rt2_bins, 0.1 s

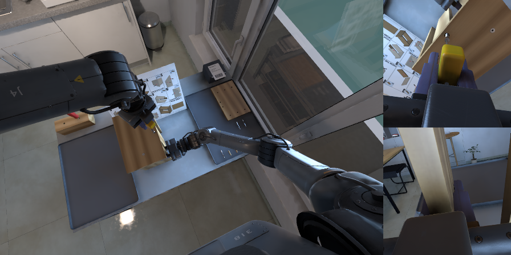R 390 89 191, 2 100 0, 100 -2 0, 20. L 461 39 432, 0 1 -100, -47 88 1, 26. Base. Camera 209 -21 965, 30 -13 -94, -40 -92 0

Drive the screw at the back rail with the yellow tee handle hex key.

0 128 128 128 128 128 128 254 128 128 128 129 129 88 255 128 128 128
